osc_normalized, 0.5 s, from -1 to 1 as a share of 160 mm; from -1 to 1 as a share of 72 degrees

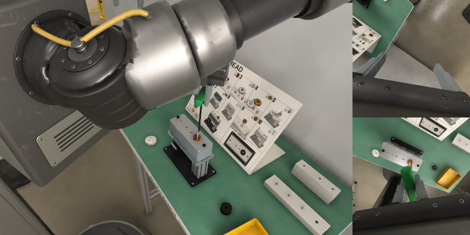R 375 -246 1142, 0 0 -100, 22 -98 0, 17. L 582 188 1257, 0 0 -100, 0 100 0, 110. Base. Camera -92 -473 1554, 61 41 -68, 55 -83 0

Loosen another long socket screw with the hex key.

[-0.050, -0.096, 0.002, -0.004, -0.004, -0.269, 1.00, 0.000, 0.000, 0.000, 0.000, 0.000, 0.000, -1.00, 0.000, 0.000, 0.000]
